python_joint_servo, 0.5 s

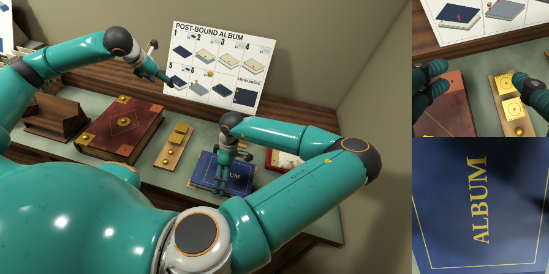R joints 95 72 -91 119 -90 73 68, 400 -228 27, -2 -5 -100, -100 1 2, 126, tips 0 -82 141, 12 81 142, -12 81 142. L joints 90 50 -48 108 -117 90 -36, 561 70 243, 59 -18 -79, -30 -95 0, 66, tips 0 42 145, 12 -41 147, -12 -41 146. Torso joints 467. Base. Camera -59 -245 676, 68 14 -72, 28 -96 7
right.servo_j([1.661, 1.248, -1.597, 2.079, -1.576, 1.277, 1.181])
right.gripper.move(0.126)
right.move_thumb(0.000, -0.082, 0.141)
right.move_index(0.012, 0.081, 0.142)
right.move_middle(-0.012, 0.081, 0.142)
left.servo_j([1.570, 0.864, -0.833, 1.881, -2.046, 1.563, -0.626])
left.gripper.move(0.066)
left.move_thumb(0.000, 0.042, 0.145)
left.move_index(0.012, -0.041, 0.147)
left.move_middle(-0.012, -0.041, 0.146)
torso.move(0.467)
base.move(0.000, 0.000, 0.000)

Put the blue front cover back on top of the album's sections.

right.servo_j([1.658, 1.244, -1.597, 2.073, -1.579, 1.275, 1.179])
right.move_thumb(0.000, -0.063, 0.148)
right.move_index(0.012, 0.064, 0.149)
right.move_middle(-0.012, 0.066, 0.148)
